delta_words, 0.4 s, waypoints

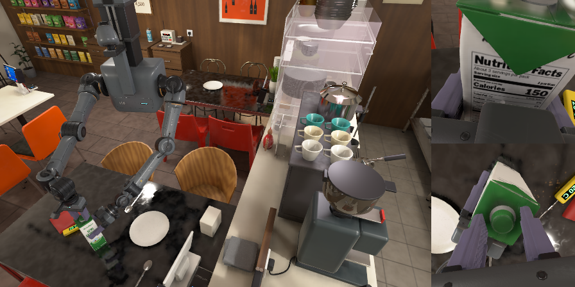R -654 971 663, -1 100 0, -99 0 10, 41. L -660 1083 656, -68 26 -68, -71 -1 71, 72. Base. Camera 1212, -2 63 77, 100 3 0

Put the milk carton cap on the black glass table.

R down 1 cw 55 L right 0 tipaway 0 close 5 B500500500
